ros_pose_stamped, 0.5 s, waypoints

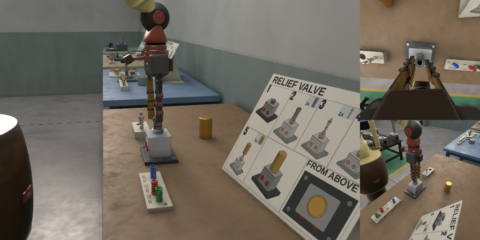R 550 149 987, 0 0 -100, 27 -96 0, 30. Camera 554 -854 1250, 6 96 -27, 100 -6 0
pose: {position: {x: 0.5503, y: 0.1491, z: 0.9871}, orientation: {x: -0.991, y: -0.134, z: -0.003, w: 0.002}}
gripper: {position: 0.0295}

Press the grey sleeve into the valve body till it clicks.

pose: {position: {x: 0.5502, y: 0.1491, z: 0.9738}, orientation: {x: -0.991, y: -0.134, z: -0.003, w: 0.002}}
gripper: {position: 0.0209}
